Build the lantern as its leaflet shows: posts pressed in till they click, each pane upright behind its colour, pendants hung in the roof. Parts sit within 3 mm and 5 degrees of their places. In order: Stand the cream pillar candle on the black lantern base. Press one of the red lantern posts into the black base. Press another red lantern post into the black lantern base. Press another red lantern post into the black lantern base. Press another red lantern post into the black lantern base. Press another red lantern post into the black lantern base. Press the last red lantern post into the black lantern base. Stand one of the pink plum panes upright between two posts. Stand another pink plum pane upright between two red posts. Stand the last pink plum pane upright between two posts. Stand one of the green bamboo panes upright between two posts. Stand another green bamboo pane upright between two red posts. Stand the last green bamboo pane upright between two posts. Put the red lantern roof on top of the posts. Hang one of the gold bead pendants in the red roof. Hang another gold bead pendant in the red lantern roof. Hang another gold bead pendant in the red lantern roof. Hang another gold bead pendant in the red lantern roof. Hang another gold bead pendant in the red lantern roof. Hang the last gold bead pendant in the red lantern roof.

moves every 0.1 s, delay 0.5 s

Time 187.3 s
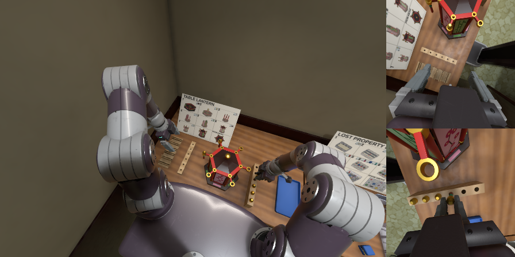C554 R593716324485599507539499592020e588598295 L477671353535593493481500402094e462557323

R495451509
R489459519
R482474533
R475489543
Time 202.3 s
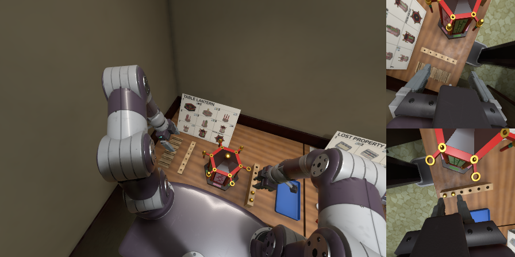C554 R581693306482598508539500592032e575573276 L477671354535593493481500402094e462557324

R499521498e504519506
R499510498
hold
hold
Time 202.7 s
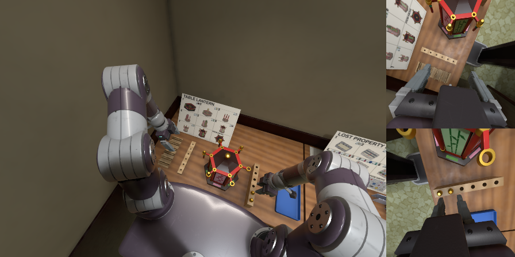C554 R586714304483598507539501592032e584591283 L477671353535593493481500402094e462557324

hold
R500506500
R499514500
R499520500
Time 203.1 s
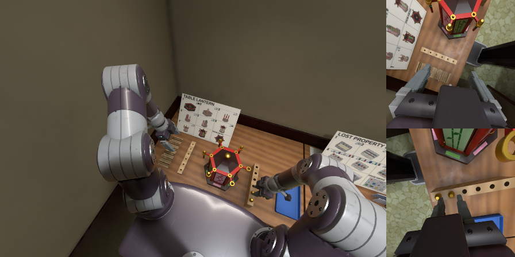C554 R586720304484598507539500592032e585596284 L477671353535593493481500402094e462557324

R499521500
R500517500
R500511499
R500505499
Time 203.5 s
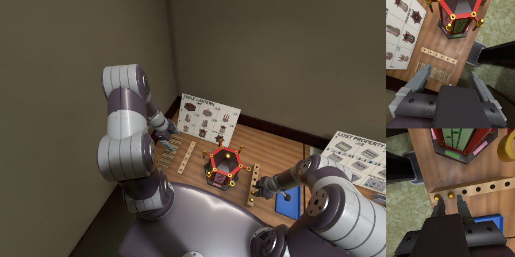C554 R586723304484598507539500592032e585599285 L477671354535593493481500402094e462557324

hold
hold
R500499499500500500468
hold
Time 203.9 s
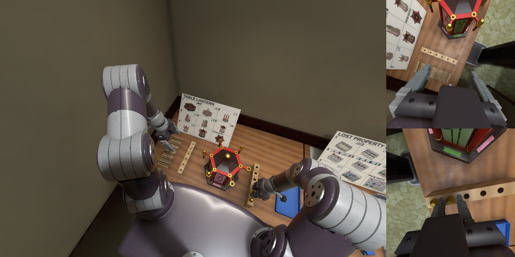C554 R586731304484598507539500592032e585607285 L477671353535593493481500402094e462557324

hold
hold
hold
hold
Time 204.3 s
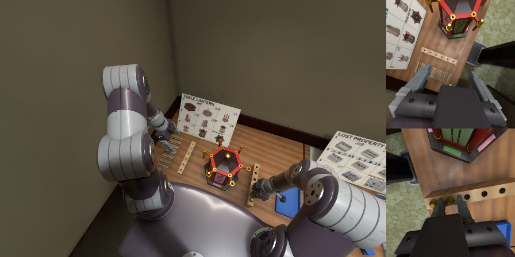C554 R586731304484598507539500592032e585607285 L477671354535593493481500402094e462557324

R500491500
R499481500
R499470500
R500461500
R501456500
R501454500
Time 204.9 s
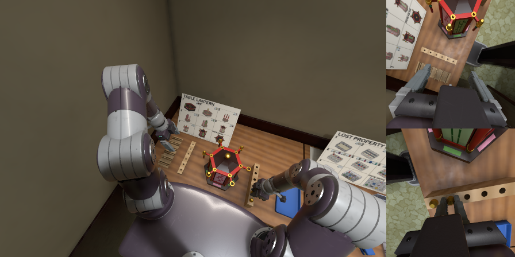C554 R586731304484598507539500592020e585607285 L477671353535593493481500402094e462557324

R501452499
R501449498e496453493 Le500500499
R500448498
R499449497
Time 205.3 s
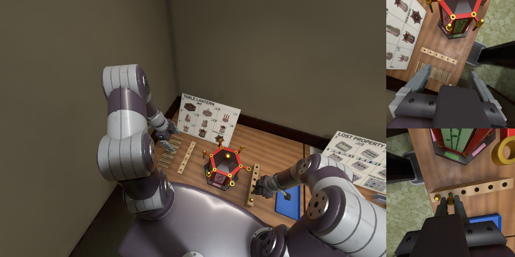C554 R586717305484599507539499592020e584596284 L477671353535593493481500402094e462557324

R494450499
R486454501
R471467503
R458482503
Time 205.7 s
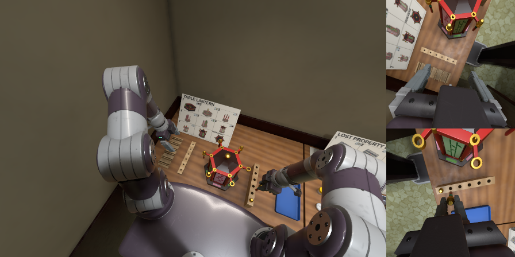C554 R586695305485599508539499592020e581573279 L477672354535593493481500402094e462558324

R450491504
R449497506
R452502506
R459507505
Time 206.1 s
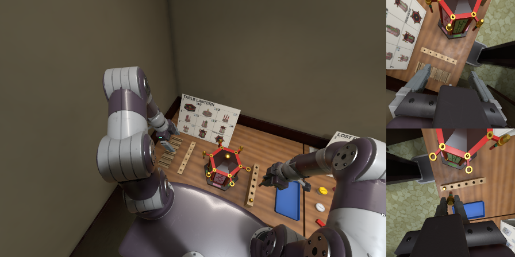C554 R580676305485599507539499592020e573558273 L477672354535593493481500402094e462558324

R473509503
R485508501
R494504500
hold
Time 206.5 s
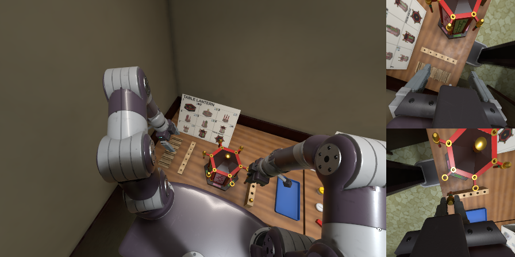C554 R562675308485599507539500592020e565555274 L477672354535593493481500402094e462558324

R500500498
R500500498
R500500499
R500505499e500501508 Le500500499
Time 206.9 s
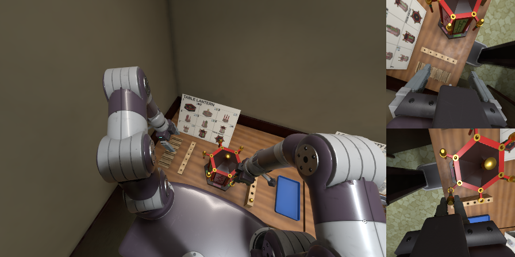C554 R551678309484599507539500592020e559558277 L477672354535593493481500402094e462558324

R499510498e500506509
R499511498e500508506
R500510498
R501510498
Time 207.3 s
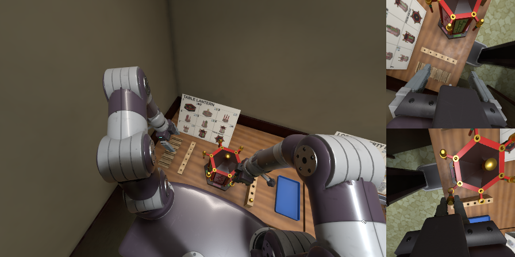C554 R551679309484598507539500592020e558558277 L477672354535593493481500402094e462558324

R500513498
R500520498
R501526498
R501527498
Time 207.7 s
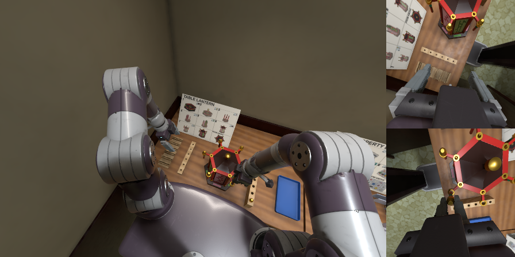C554 R551682309484598507539500592020e558560279 L477672354535593493481500402094e462558323

R500524498
R499517499
R500510499
R500504499
